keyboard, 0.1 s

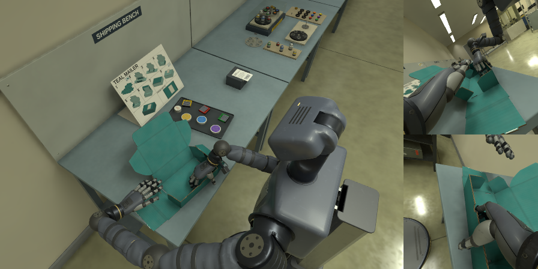R 6 1129 613, 12 98 -15, -96 7 -28, 79, tips 16 2 127, 21 95 127, 5 98 124, -13 98 122, -27 97 106. L -227 1068 494, 48 81 34, -57 58 -58, 28, tips 55 -104 75, 26 -140 101, 4 -153 102, -18 -145 97, -40 -123 85. Base. Camera 1152, -1 77 63, 100 1 0

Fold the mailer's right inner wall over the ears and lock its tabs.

R> a2 k1 l1 x8 thumb 0 1 0 index 0 -1 0 little 0 -1 0
